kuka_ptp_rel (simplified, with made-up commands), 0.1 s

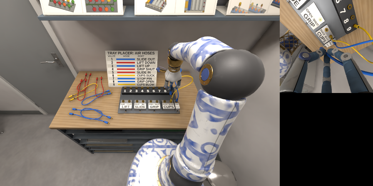R joints 12 15 13 103 -12 61 69, 489 -44 220, 2 -13 -99, 45 -88 12, 5, tips 0 -11 147, 9 6 148, -7 6 147. Torso joints 594. Base. Head 0 50. Camera 17 151 734, 64 0 -77, 0 -100 0

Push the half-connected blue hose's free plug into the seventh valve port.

PTP_REL {A1 -1.56, A2 2.19, A3 -0.76, A4 -2.52, A5 -0.10, A6 0.90, A7 5.46}
GRIP(0.0)
SET_thumb({thumb_x 0.0, thumb_y -1.0, thumb_z 0.6})
